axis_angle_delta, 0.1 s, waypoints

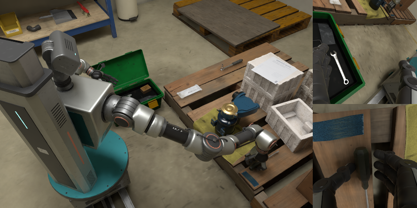R 315 -858 166, 0 0 -100, 65 76 0, 34, tips 0 -27 145, 23 25 147, 0 25 147, -23 25 147. L 487 98 338, -3 -86 -51, -87 -23 43, 126, tips 0 76 145, 23 -74 147, 0 -74 147, -23 -74 147. Base. Camera -503 -642 1399, 63 27 -72, 35 -93 -4

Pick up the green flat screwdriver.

right position: -0.1 -0.1 -0.7; rotation: -0.81 -0.20 0.55 0.3; gripper: 3.5; thumb: 0.0 0.0 0.0; index: 0.0 -0.1 0.0; middle: 0.0 0.0 0.0; ring: 0.0 0.0 0.0
left thumb: 0.0 0.0 0.0
base: 0.0 0.0 0.0
